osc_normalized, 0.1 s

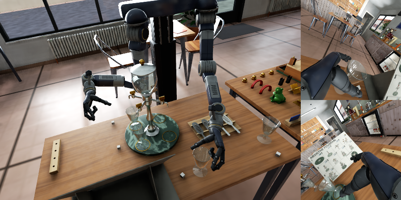R 342 -507 200, 71 59 -37, 64 -77 0, 96, tips 15 -11 124, 24 104 125, 6 104 125, -10 40 66, -22 39 59. L 703 -140 101, 24 -90 -38, -97 -26 0, 96, tips 15 12 123, 24 -105 125, 6 -107 125, -10 -40 66, -21 -39 60. Base. Camera 1089 -420 765, -78 18 -61, 30 95 -10

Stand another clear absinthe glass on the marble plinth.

[0.000, 0.000, 0.000, 0.000, 0.000, 0.000, -1.00, 0.000, 0.000, 0.000, 0.000, 0.000, 0.000, 0.000, 0.000, 0.000, 0.000, 0.000, 0.000, 0.000, 0.000, 0.000, -0.002, -0.003, 0.001, 0.000, 0.000, 0.000, -1.00, 0.000, 0.000, 0.000, 0.000, 0.000, 0.000, 0.000, 0.000, 0.000, 0.000, 0.000, 0.000, 0.000, 0.000, 0.000, 0.000, 0.000, 0.000]
